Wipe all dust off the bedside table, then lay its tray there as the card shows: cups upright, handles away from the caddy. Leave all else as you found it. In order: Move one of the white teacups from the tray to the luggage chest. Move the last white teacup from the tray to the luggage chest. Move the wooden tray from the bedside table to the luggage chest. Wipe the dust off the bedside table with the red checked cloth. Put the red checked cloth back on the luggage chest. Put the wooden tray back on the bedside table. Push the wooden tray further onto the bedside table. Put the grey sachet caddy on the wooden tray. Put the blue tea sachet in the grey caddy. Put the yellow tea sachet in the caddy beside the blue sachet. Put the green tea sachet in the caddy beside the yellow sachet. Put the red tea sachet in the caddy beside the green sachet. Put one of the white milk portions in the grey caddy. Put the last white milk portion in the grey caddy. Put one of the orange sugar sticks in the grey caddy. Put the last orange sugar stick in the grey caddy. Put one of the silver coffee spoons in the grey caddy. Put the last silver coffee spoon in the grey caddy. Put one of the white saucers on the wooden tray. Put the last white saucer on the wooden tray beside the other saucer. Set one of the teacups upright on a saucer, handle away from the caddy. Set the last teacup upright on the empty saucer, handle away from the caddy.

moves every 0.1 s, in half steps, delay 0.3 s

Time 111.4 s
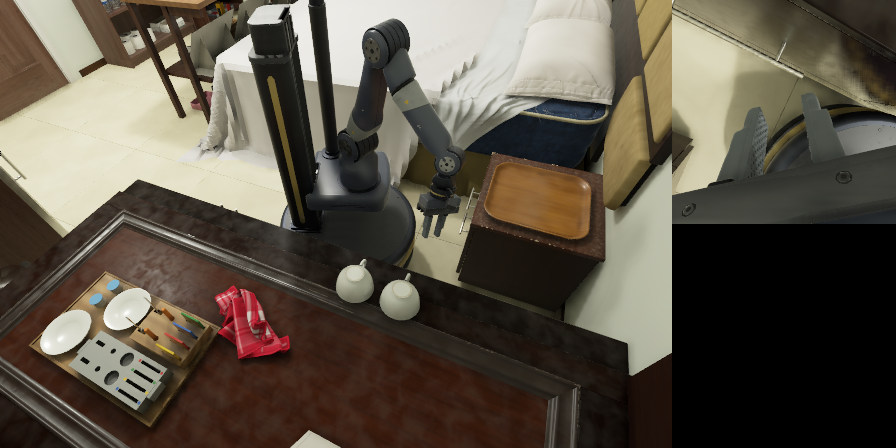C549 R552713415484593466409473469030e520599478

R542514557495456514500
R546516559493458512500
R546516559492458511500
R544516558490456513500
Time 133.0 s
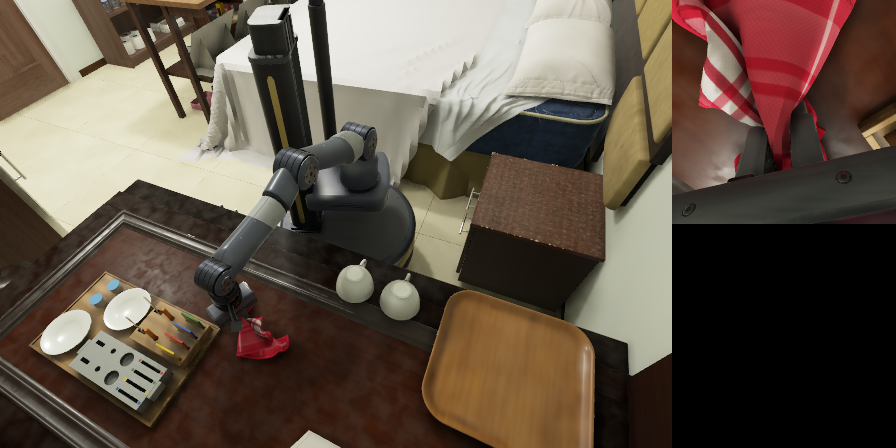C549 R417722354500600500426500432011e459651426

R514406525
R521406536
R528412546
R534414555
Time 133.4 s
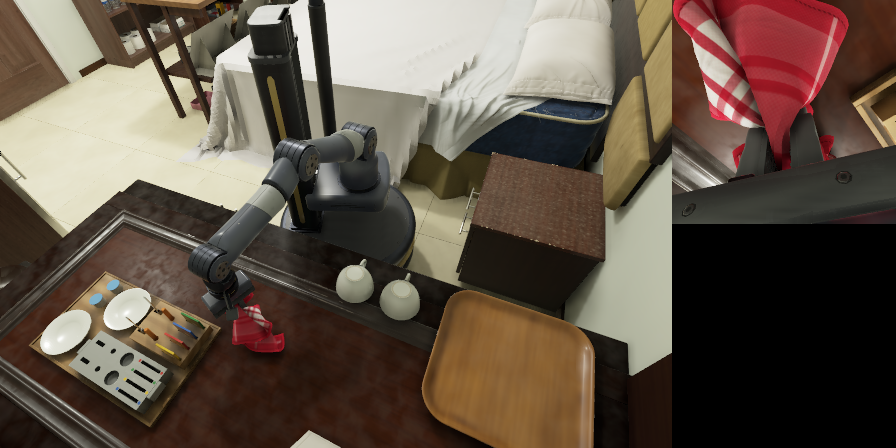C549 R418709356500600500426500432011e460645428

R536414559
R537414560
R535420556
R532432551
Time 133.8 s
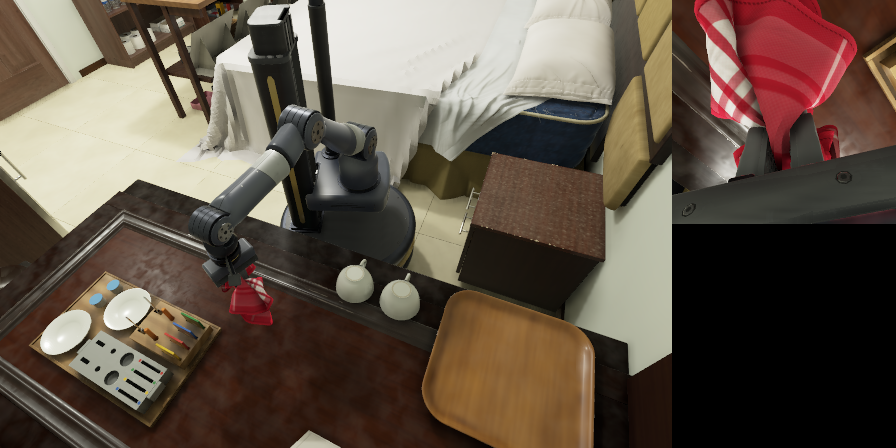C549 R425688367500600500426500432011e467624441

R524448538
R515464526
R508482513
hold
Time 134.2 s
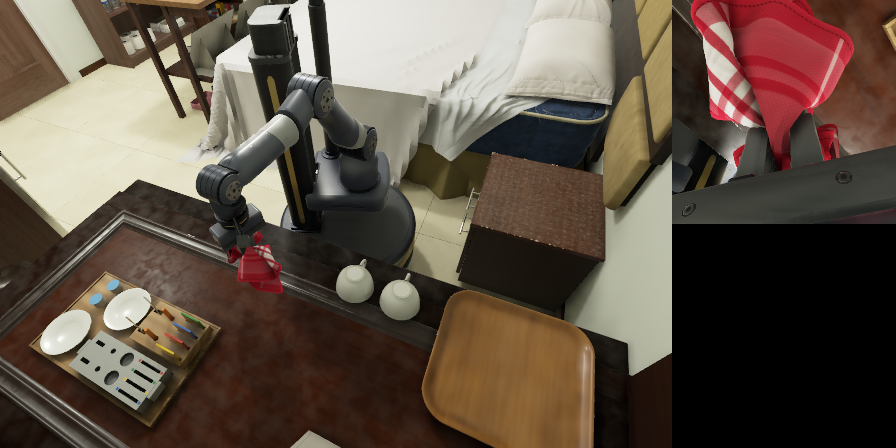C549 R431675377500600500426500432011e472614450

hold
hold
hold
hold
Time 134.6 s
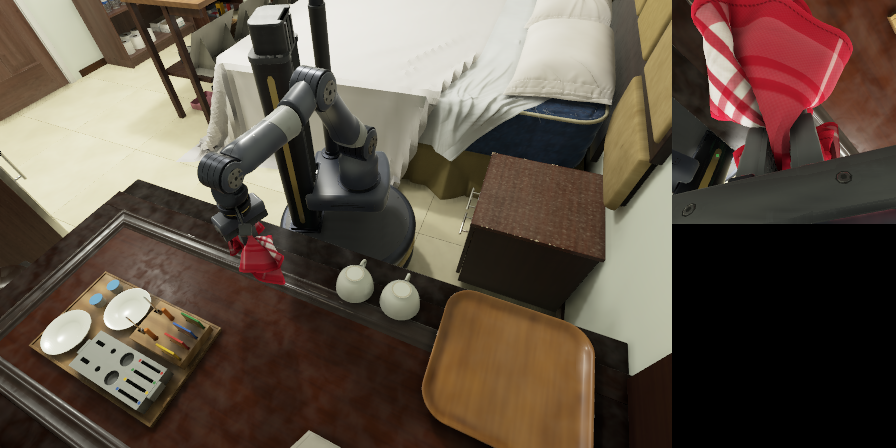C549 R432671380500600500426500432011e474611453

R503498502
hold
hold
hold
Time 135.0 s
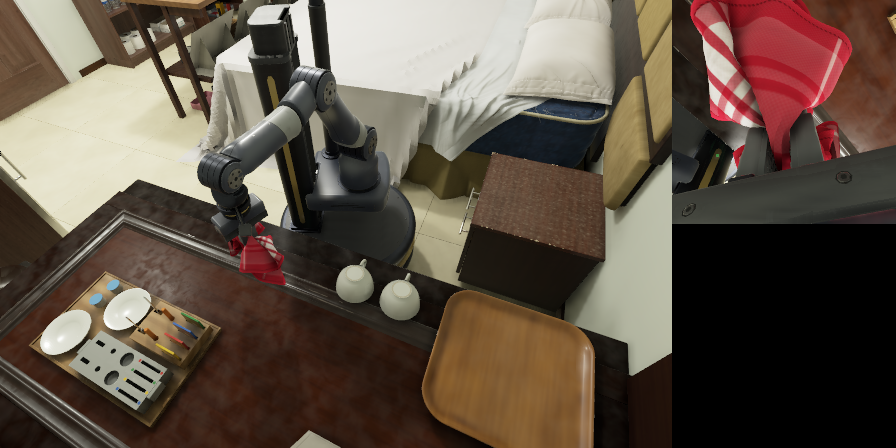C549 R432671380500600500426500432011e474611453

hold
hold
hold
hold
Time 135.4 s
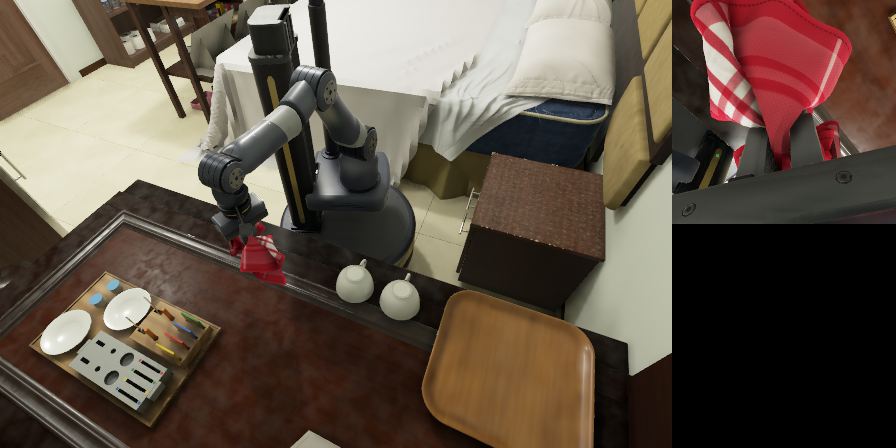C549 R432671380500600500426500432011e474611453

hold
hold
hold
hold
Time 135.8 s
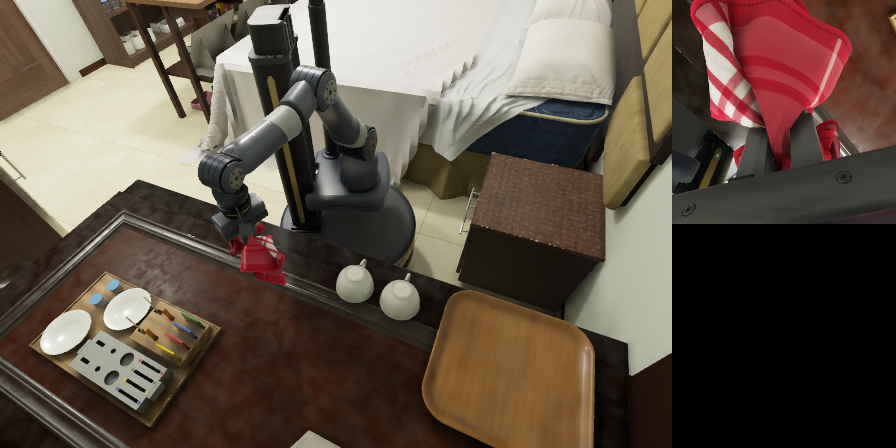C549 R432671380500600500426500432011e474611453

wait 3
B502501500
B511503500
B526506500
B541509500
R504498501 B549512500
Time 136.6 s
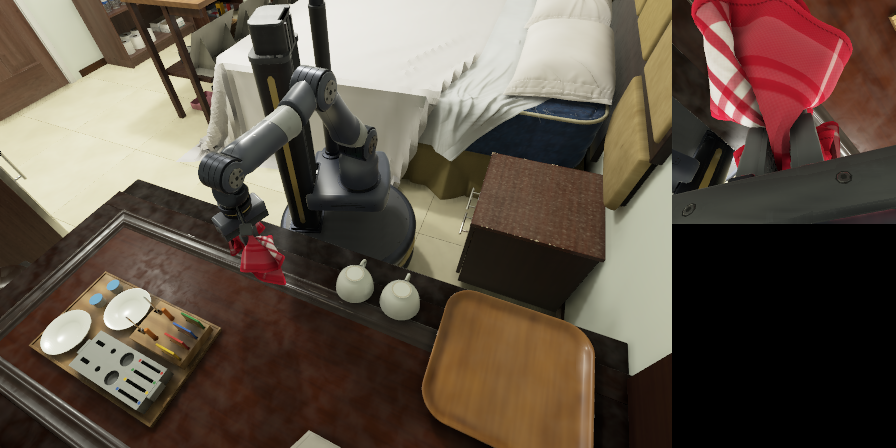C549 R433671380500600500426501432011e474611453

B550512499
B545511499
B535508500
B518505500
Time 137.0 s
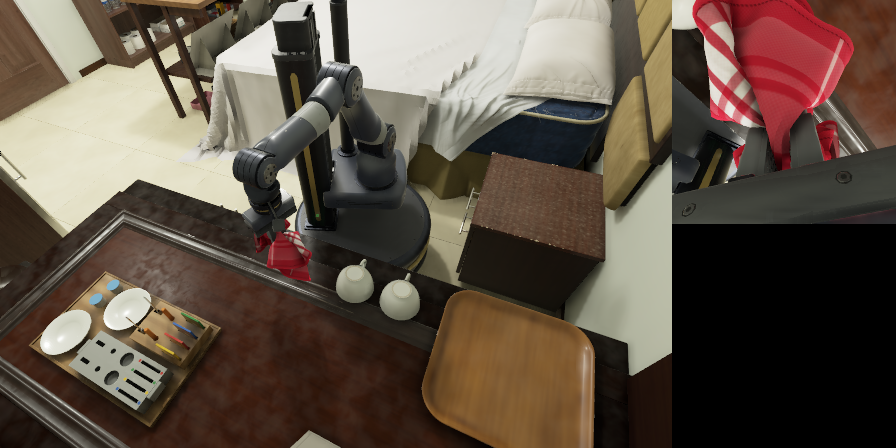C549 R451671382500600500426500432011e490611455

hold
hold
hold
hold
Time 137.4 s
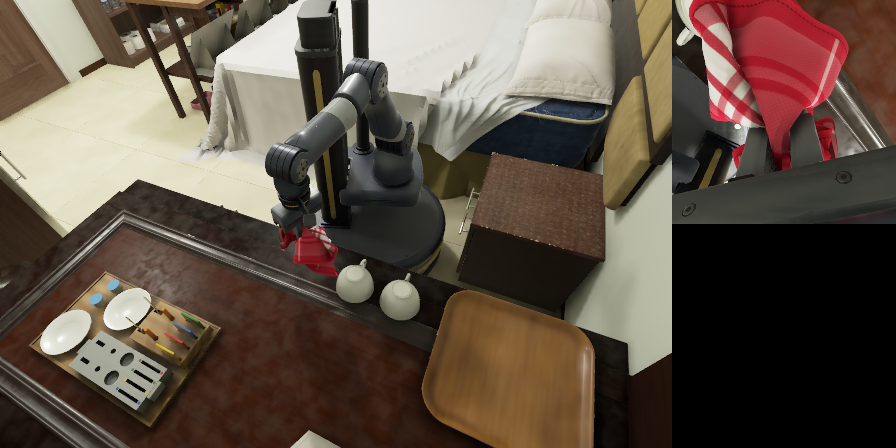C549 R464671384500600500426500433011e505611457

hold
hold
hold
hold
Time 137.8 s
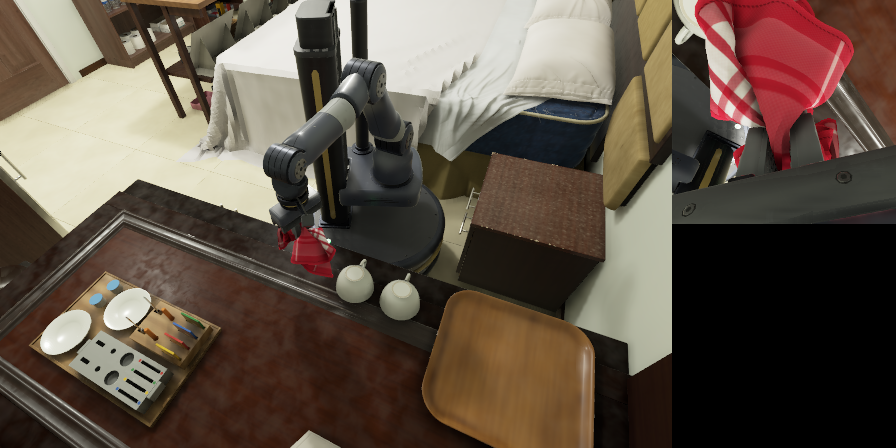C549 R463671384500600500426500433011e505611457

hold
hold
hold
hold
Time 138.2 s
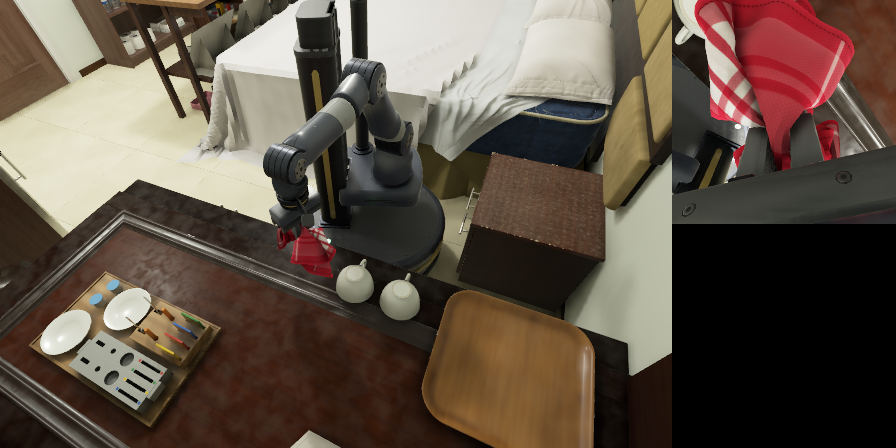C549 R463671384500600500426500433011e505611457

hold
hold
hold
hold
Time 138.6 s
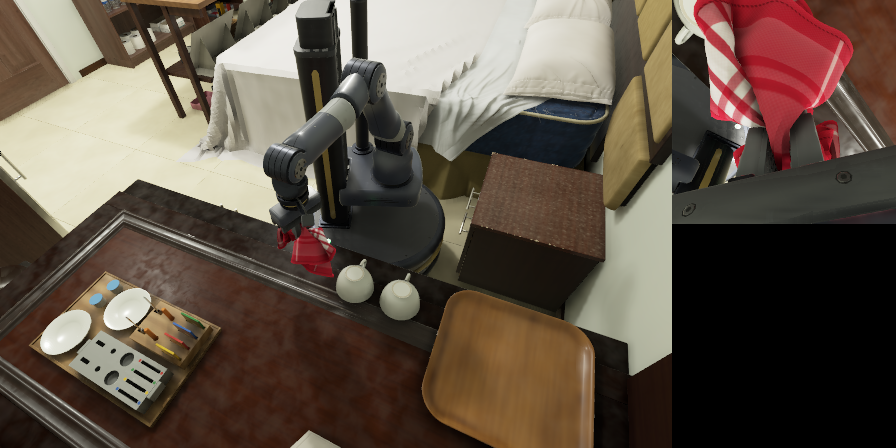C549 R463671384500600500426500433011e505611457

hold
hold
hold
R518500503
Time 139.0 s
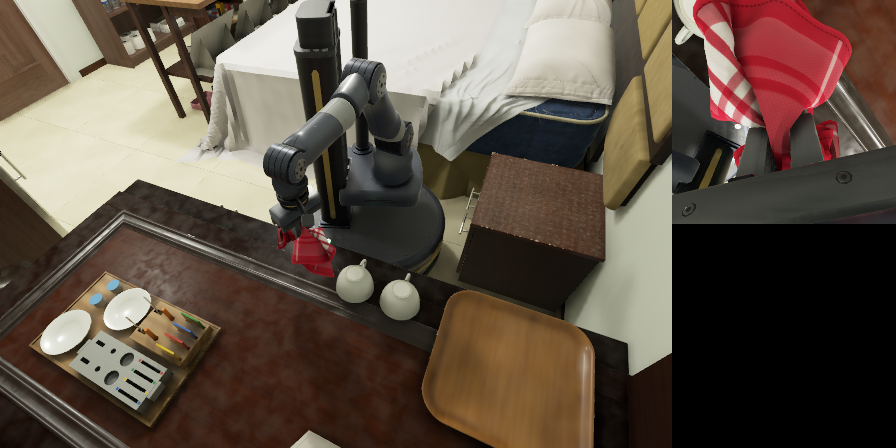C549 R463671384500600500426500433011e505611457

R538504506500498500500
R564506508500494500500
R585508514500494500500
R604516521500494500500
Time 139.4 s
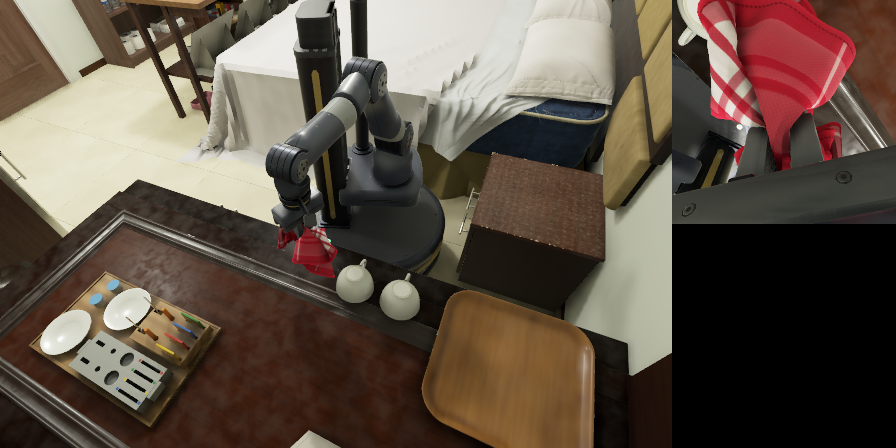C549 R467672384500600500427500432011e507610458

R618524529500492500500
R626528535500490500500
R625530536500490500500
R621534538500492497500
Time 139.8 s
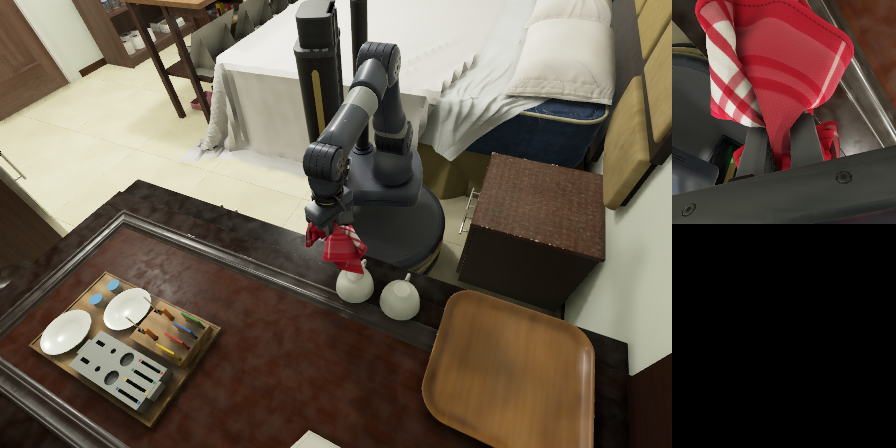C549 R485675388500600500430500429011e515605464

R614538538500492497500
R616540542501490498500
R618542546501490498500
R616542555500492500500
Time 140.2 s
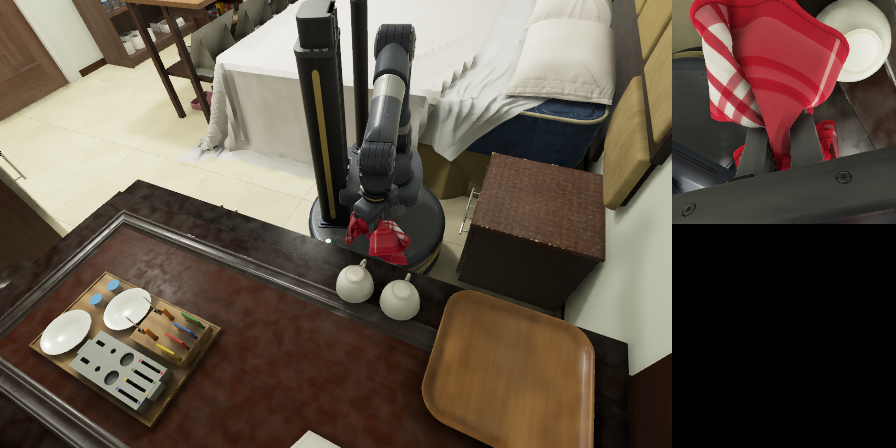C549 R514684397500600500435500424011e527598476

R613544559500492500500
R612548561500490497500
R607552560500490497500
R606552565501492498500
